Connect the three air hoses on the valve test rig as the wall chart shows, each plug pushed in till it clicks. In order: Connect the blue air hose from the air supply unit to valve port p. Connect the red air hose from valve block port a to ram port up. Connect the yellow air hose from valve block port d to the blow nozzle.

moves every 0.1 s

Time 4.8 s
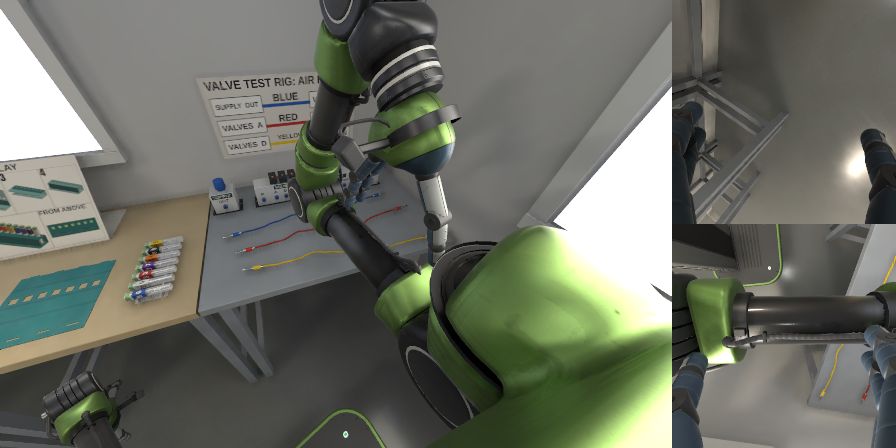C543 R521553309500600500442500581126t500425646i512574647m488574647e492575354 L343717282460588527549545425126t500575645i512426647m488426647e425659228 E464542

R501500499t500501500i500499500m500499500 L501499499t500499500i500501500m500501500
R498497503496500498500t500505500i500495500m500495500 L508501495t500497501i500503501m500503501
R494493509489501496500t500506500i500495500m500495500 L519503489499499498500t500488504i500510503m500510503
R486490520479502492500t500509500i500492500m500492500 L535507480499499496500t500492500i500508500m500508500
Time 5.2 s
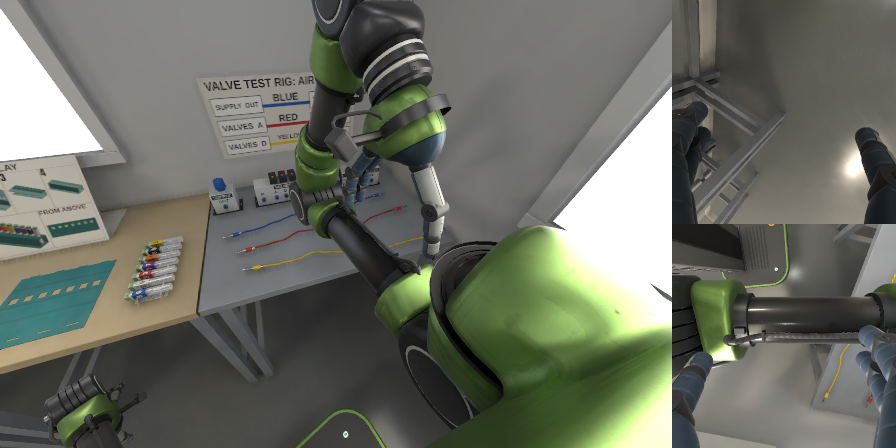C542 R520552311503600492442508581121t500431646i512568647m488568647e493577354 L346718280461588526550544425120t500568648i512432648m488432648e427660227 E464542

R479488532471502489500t500507502i500495501m500495501 L547510473498498495500t500496500i500501500m500501500
R474490542465503487500t500502500i500498500m500498500 L556512469498498494500t500493501i500505501m500505501
R473493550463504487500t500508499i500492499m500492499 L558512469498498494500t500498499i500504499m500504499
R473497554463506487500t500508499i500490499m500490499 L559513469499498494500t500493498i500508498m500508498
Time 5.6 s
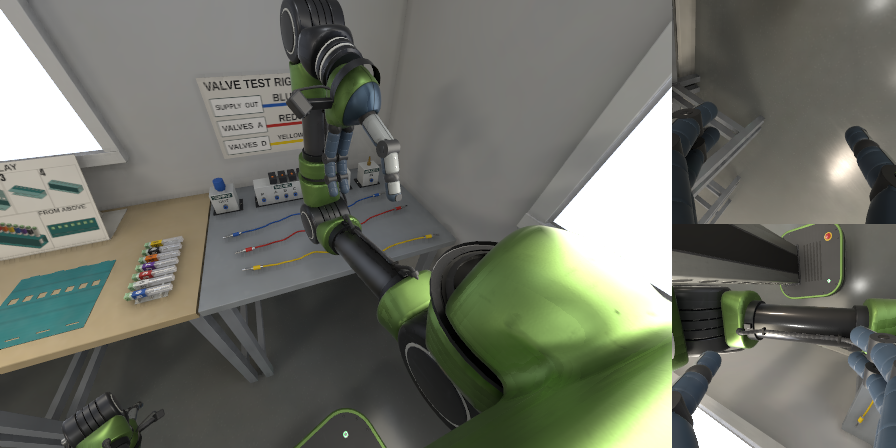C543 R511548324517586452450549571104t500439646i512560647m488560647e497592354 L365722269467591523554539426107t500562647i512438648m488438648e440664217 E464542

R474501556463507487500t500510499i500490499m500490499 L559515469500498495500t500494498i500507498m500507498
R476506556464507487500t500511500i500489500m500489500 L559517468501498495500t500492499i500509499m500509499
R479512556463508488500t500511500i500488500m500488500 L559517466501498495500t500490500i500512500m500512500
R482518556464509488500t500512500i500488500m500488500 L560516465500497494500t500489500i500512500m500512500
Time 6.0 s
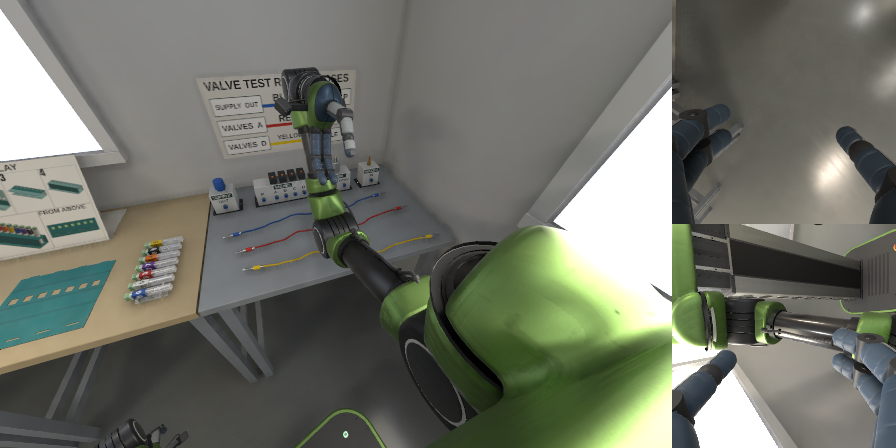C543 R502550344522553418466583544077t500452646i512546647m488546647e503605353 L386728258472593523559536427085t500552646i512450647m488450647e456665205 E464542

R485524556463509488500t500511500i500488500m500488500 L560514466498497493500t500489500i500512500m500512500
R488528554463509488500t500512500i500488500m500488500 L559513467497497492500t500489500i500512500m500512500
R490530551463509488500t500512500i500488500m500488500 L558513466496498491500t500489500i500512500m500512500
R493528541468509489500t500512500i500488500m500488500 L552512470497498492500t500488500i500512500m500512500
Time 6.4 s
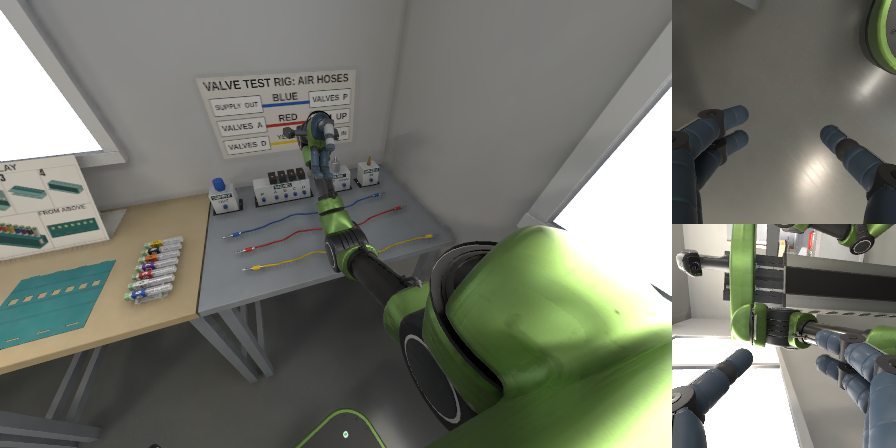C543 R498559362517508402482598505049t500467646i512532647m488532647e510616350 L407733246480596519564528428057t500538646i512464647m488464647e469662192 E464542

R497523530475507492500t500506500i500495500m500495500 L542508476498498494500t500488500i500512500m500512500
R500515516484505495500t500509498i500493499m500493499 L526505485t500488500i500511500m500511500
R501507507t500505500i500496500m500496500 L513502493t500492498i500506499m500506499
R500502501497501499500i500495500m500495500 L504501497500500499500t500496500i500503500m500503500
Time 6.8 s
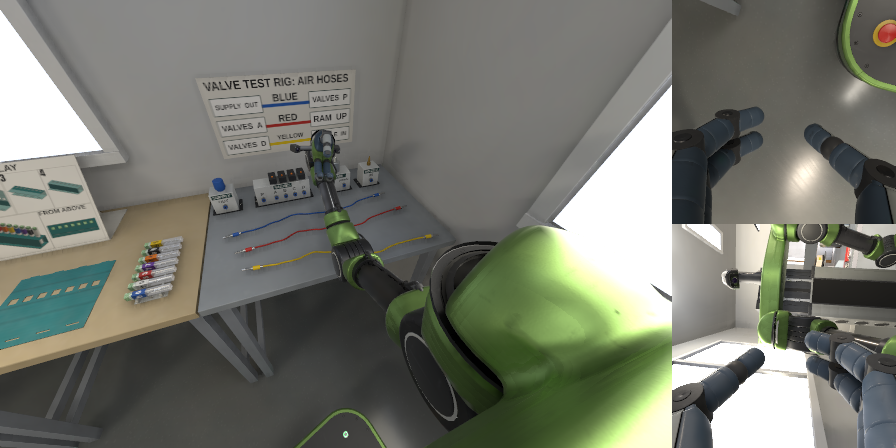C543 R497564369511488401488598487033t500475645i512525646m488525646e514623347 L416735241483597517566524429033t500525645i512476646m488476646e474659186 E464542

Rt500508498i500493499m500493499 Lt500492498i500505499m500505499
Rt500501500i500499500m500499500 Lt500486495i500511497m500511497
Rt500499500 Lt500497500i500503500m500503500
Ri500502501m500502501 Lt500506502i500497501m500497501
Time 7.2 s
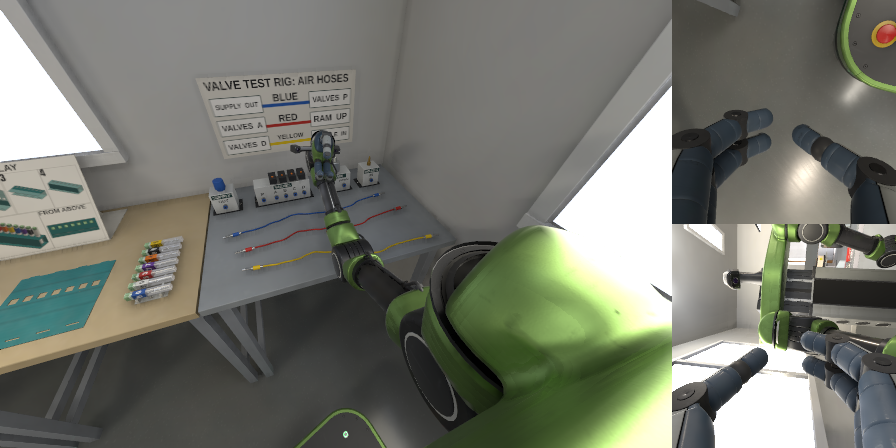C543 R497564369511488401488598487028t500477645i512523646m488523646e515624347 L416735241484597517566524429019t500517643i512482645m488482645e475659186 E464542

hold
R500498497
hold
hold
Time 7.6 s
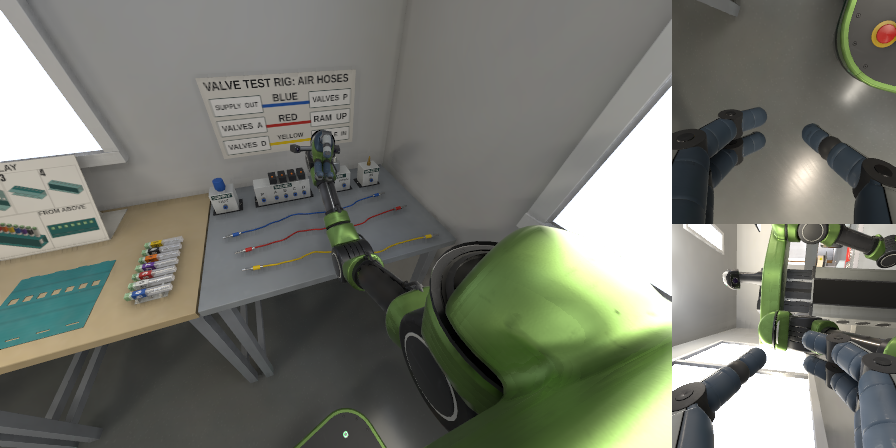C543 R497564368511488401488598487030t500476645i512524647m488524647e515624347 L416735241484597517566524429030t500524645i512477646m488477646e475659186 E464542

R501499498
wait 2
L500499500
R500497499 L500498500
R500494499e499494501 L500495500e499496501
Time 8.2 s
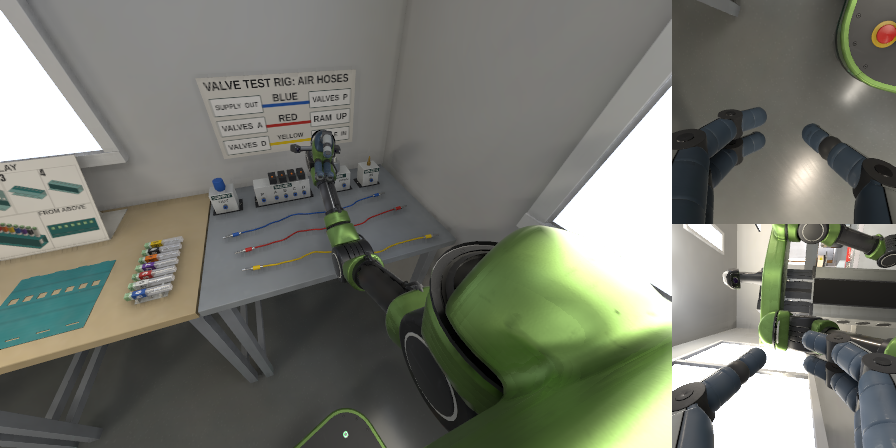C543 R497563368511488401488598487030t500476645i512524647m488524647e515624347 L416735241484597517566524429030t500524645i512477646m488477646e475659186 E464542

R500490499e499490500 L500491499e500491501
R500487498e499486500 L500487499e500486501
R500483498e500483500 L500484499e500483501
R500479498e499479500 L500480499e499480501
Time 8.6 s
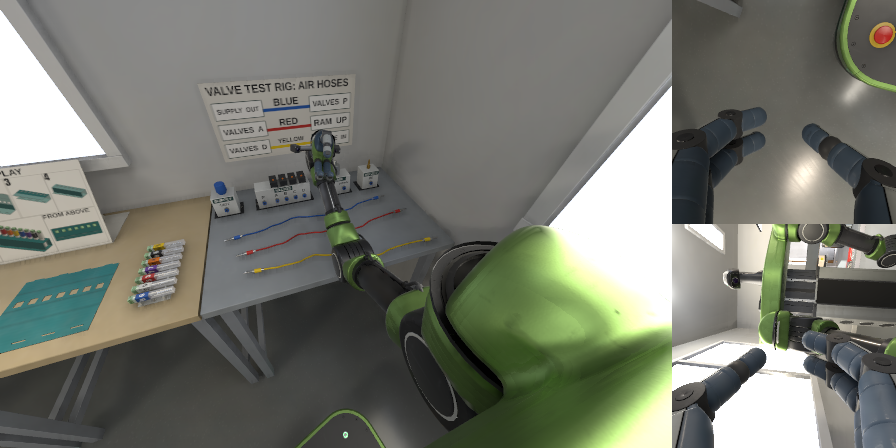C543 R497563368511488401488598487030t500476645i512524647m488524647e515625347 L416735241484597517566524429030t500524645i512477646m488477646e475660186 E464542

R500475499e499475501 L500476500e499477500
R500472499e499473501 L500472500e500475500
R500468498e499471502 L500468500e500474500
R501469498e499472501 L500469499e500474500
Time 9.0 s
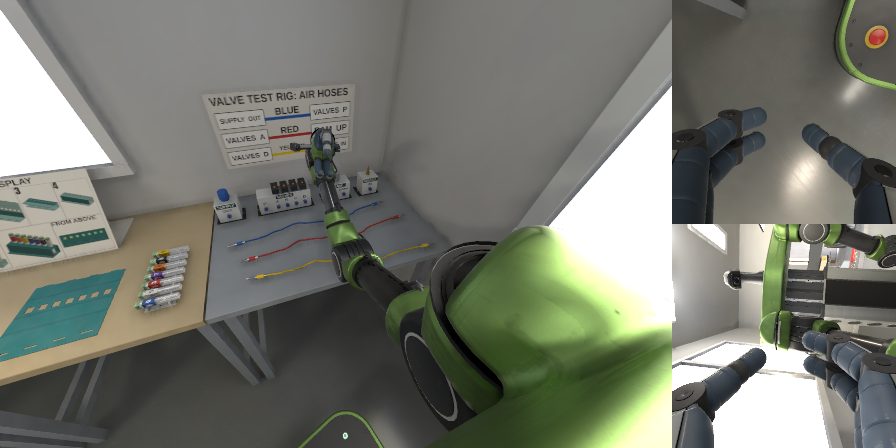C543 R497562368511488401488598487030t500476645i512524647m488524647e515624347 L416733241484597517566524429030t500524645i512477646m488477646e475660186 E464542

R501471498e499472501 L500471499e500474500
R501472499e500473501 L500473499e500474500
R500473499e499473501 L500474499e500474500
R500473499e499473501 L500474499e500474500
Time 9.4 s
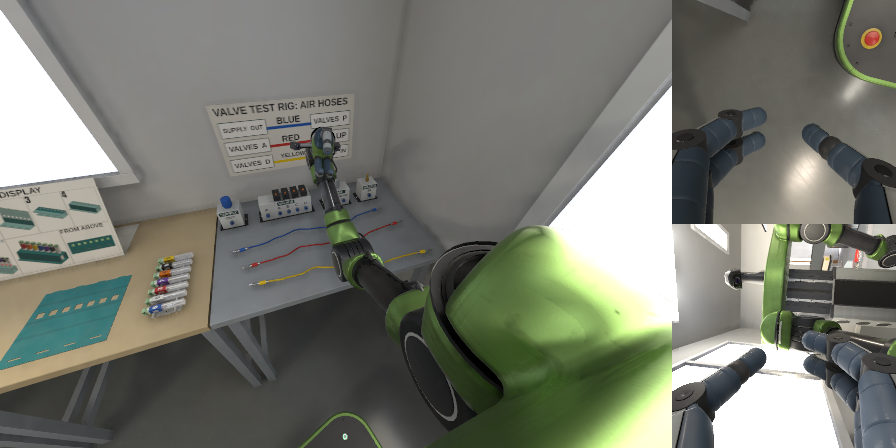C543 R497562368511488401488598487030t500476645i512524647m488524647e515624347 L416733241484597517566524429030t500524645i512477646m488477646e475660186 E464542

R500475498e499474500 L500475499e499475501
R500474498e499474500 L500475500e499475500
R500475498e500475500 L500476500e499475501
R500474498e499474500 L500474500e499475500
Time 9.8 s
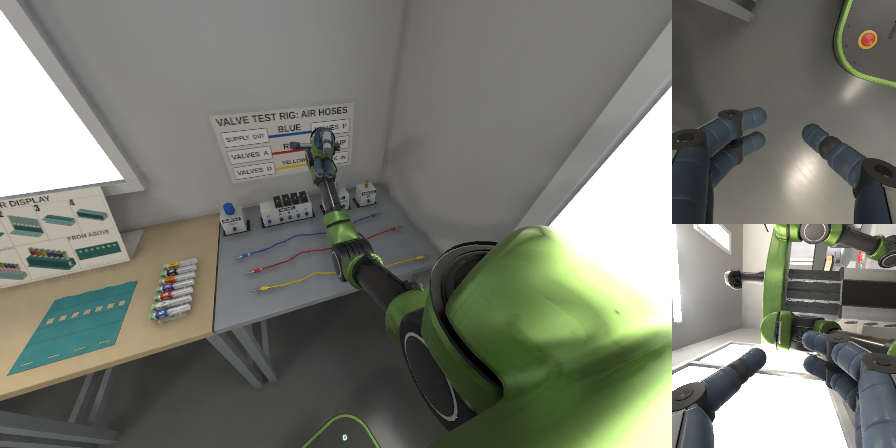C543 R497562368511488401488598487030t500476645i512524647m488524647e515624347 L416733241484597517566524429030t500524645i512477646m488477646e475660186 E464542

R500474498e500474500 L500474499e500475500
R500474498e500474500 L500474499e500475500
R501473499e499473501 L501474499e500475500
R501474499e500473501 L501474499e500475500
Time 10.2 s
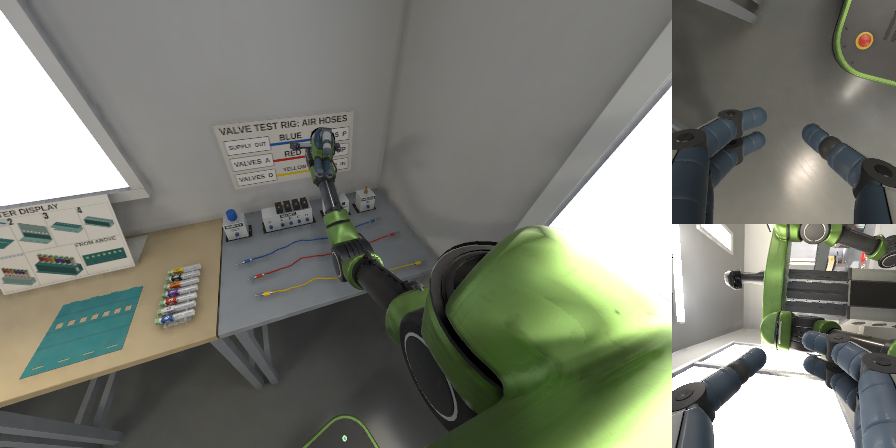C543 R497562368511488401488598487030t500476645i512524647m488524647e515624347 L416733241484597517566524429030t500524645i512477646m488477646e475660186 E464542

R501474499e500473501 L500475499e499475501
R500475498e499474500 L500475499e499475501
R500475498e499474500 L500475499e499475501
R500473498e499473500 L500473499e499475500
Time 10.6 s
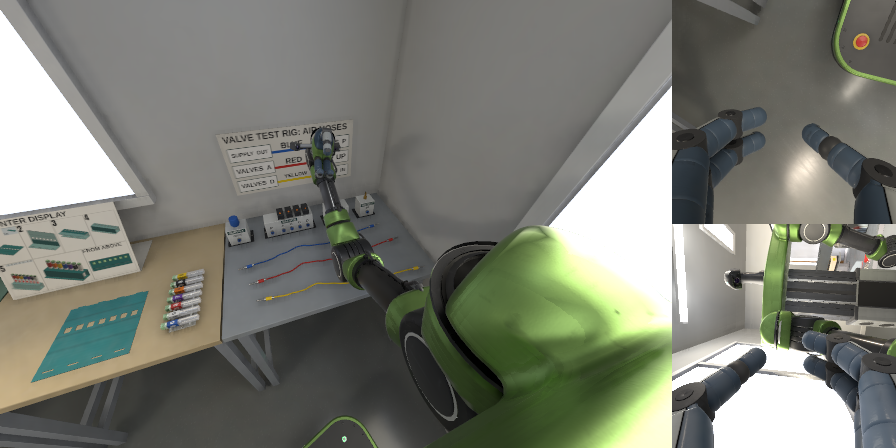C543 R497562368511488401488598487030t500476645i512524647m488524647e515624347 L416733241484597517566524429030t500524645i512477646m488477646e475660186 E464542

R500473498e499473501 L500474499e499475501
R500473498e499473501 L500475499e499475501
R500475498e499474500 L500476499e499475501
R500474498e499473501 L500474499e499475501
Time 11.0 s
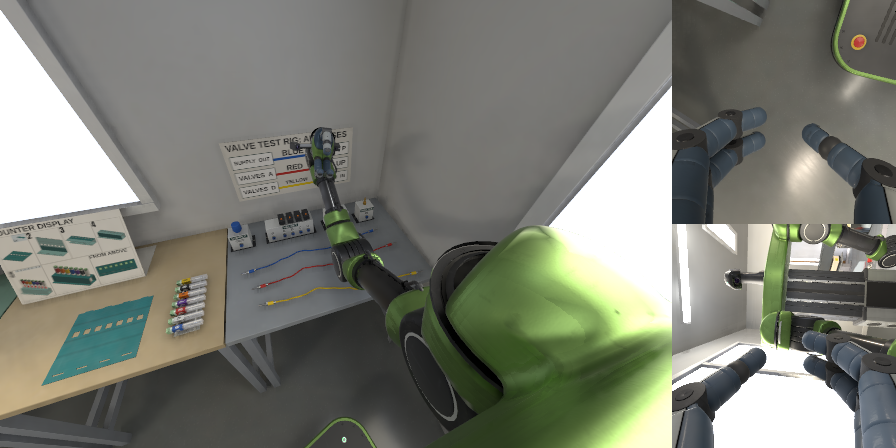C543 R497562368511488401488598487030t500476645i512524647m488524647e515624347 L416733241484597517566524429030t500524645i512477646m488477646e475660186 E464542

R500474499e500473500 L500474500e499475501
R501473499e499473501 L500473499e499475500
R501474498e500474501 L500475499e499475501
R501474498e500474500 L500474499e499475501
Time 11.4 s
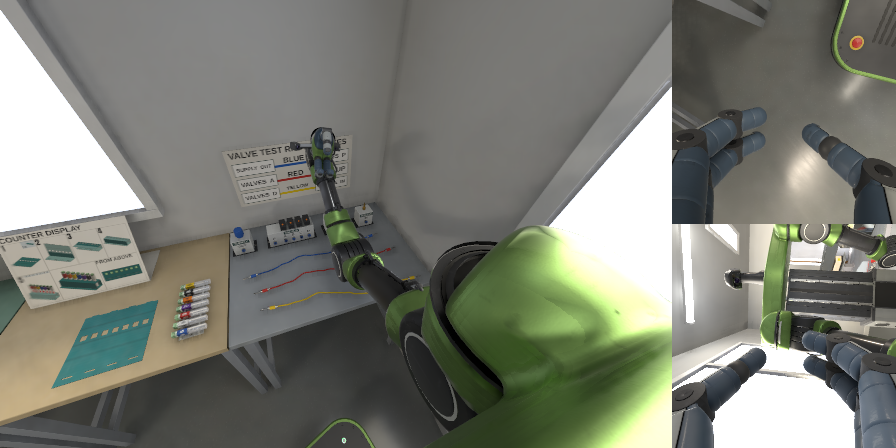C543 R497562368511488401488598487030t500476645i512524647m488524647e515624347 L416733241484597517566524429030t500524645i512477646m488477646e475660186 E464542

R500473498e499473500 L501474499e499474501
R500473498e499473500 L500474499e499474501
R500472498e499472501 L500473499e499474500
R500472498e499473501 L500473499e499474501
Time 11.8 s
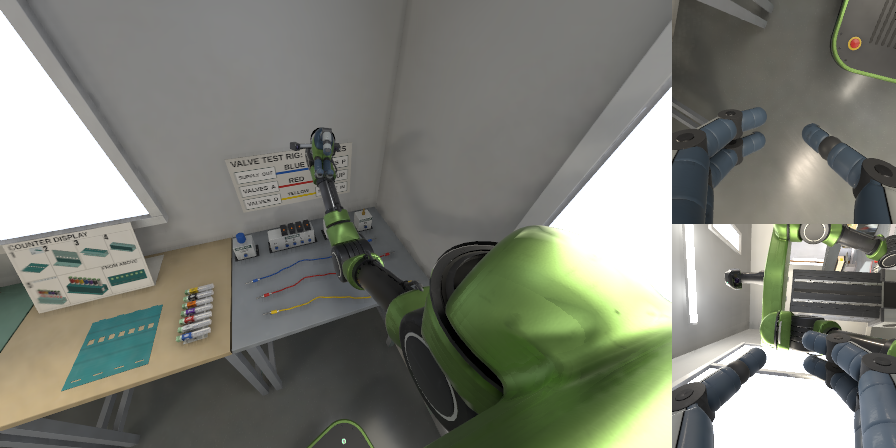C543 R497562368511488401488598487030t500476645i512524647m488524647e515624347 L416733241484597517566524429030t500524645i512477646m488477646e475660186 E464542

R500472498e499472501 L500473499e499474500
R500474498e499473500 L501474499e499474501
R501474498e500473500 L500474499e499474501
R501474498e500473500 L500474499e499474501
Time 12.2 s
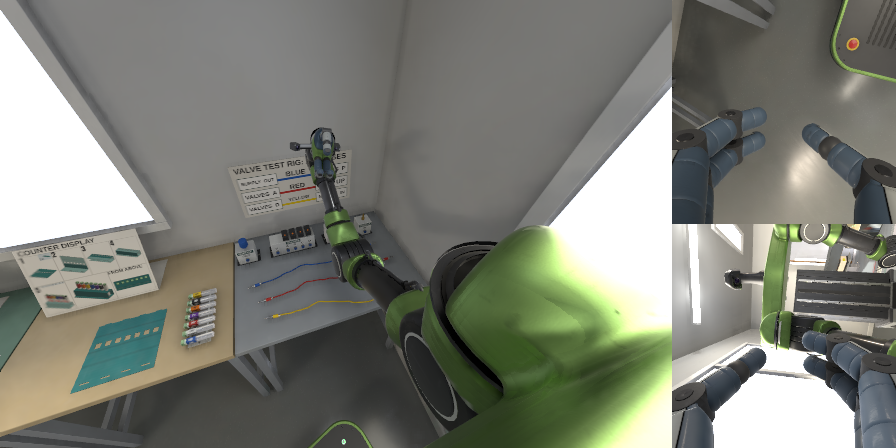C543 R497562368511488401488598487030t500476645i512524647m488524647e515624347 L416733241484597517566524429030t500524645i512477646m488477646e475660186 E464542

R501473499e500472501 L500473499e499474501
R500474499e499473501 L500474499e499474501
R500476498e499474500 L500477499e499475501
R500480498e500477499 L500481499e498476501
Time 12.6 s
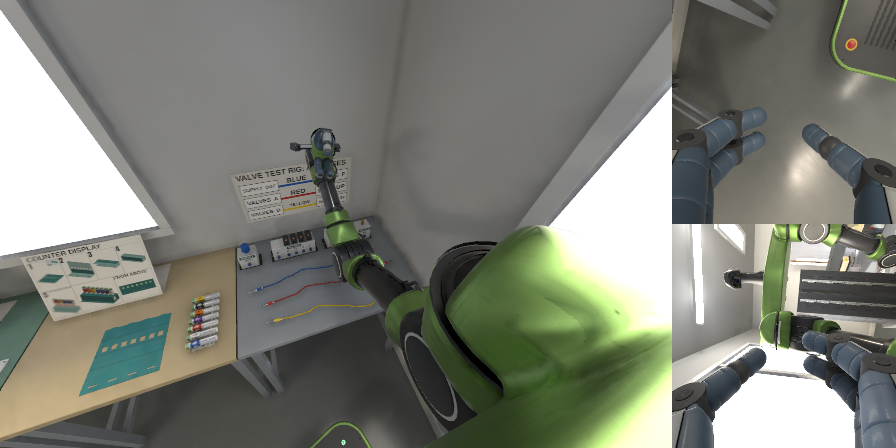C543 R497563368511488401488598487030t500476645i512524647m488524647e515624347 L416734241484597517566524429030t500524645i512477646m488477646e475660186 E464542

R500484498e500481499 L500485499e498481501
R500489498e500487500 L501489499e499487501
R500493498 L501493499e499494501
hold
